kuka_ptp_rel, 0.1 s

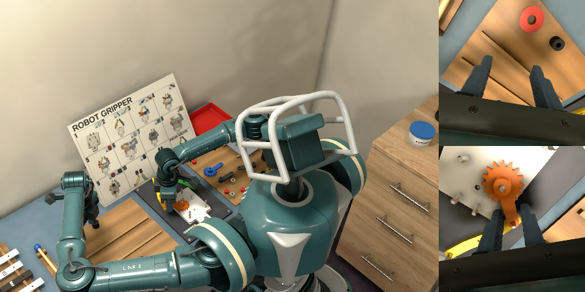R joints 81 3 -96 78 -97 82 26, 444 59 30, 0 0 -100, -77 64 0, 24. L joints 83 60 -85 94 -93 90 -115, 479 337 108, 0 0 -100, 51 -86 0, 52. Torso joints 381. Base. Camera -429 694 1386, 51 -49 -71, -67 -74 3

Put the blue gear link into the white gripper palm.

R: PTP_REL {A1 0.07, A2 -0.04, A3 0.05, A4 0.02, A5 0.05, A6 0.08, A7 0.04}
R: GRIP(30.2)
